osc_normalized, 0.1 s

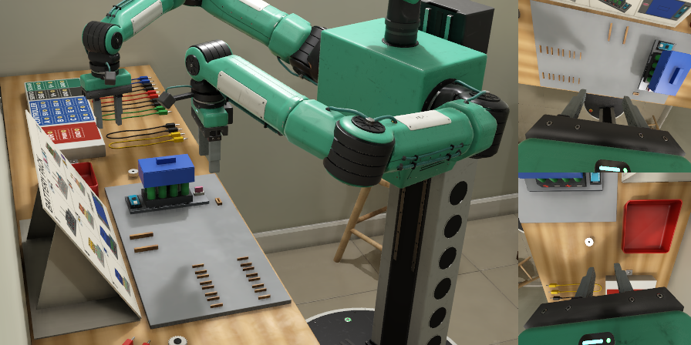R 547 -455 992, -1 1 -100, 99 -14 -1, 36. L 522 -51 1056, -1 -1 -100, -31 -95 1, 69. Camera 1294 1138 1767, -54 -71 -46, -81 59 3

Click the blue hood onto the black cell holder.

done
